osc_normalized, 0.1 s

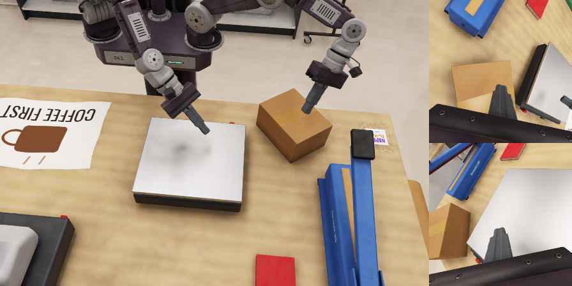R 458 231 132, 29 63 -72, 64 -69 -35, 0. L 373 542 171, 38 -33 -87, 22 -88 43, 0. Camera 1172 304 1003, -61 -4 -79, -9 100 2

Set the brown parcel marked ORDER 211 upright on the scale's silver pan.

[-0.045, 0.134, 0.005, 0.006, -0.012, 0.049, 1.00, -0.084, 0.078, -0.006, -0.005, 0.005, 0.061, 1.00]
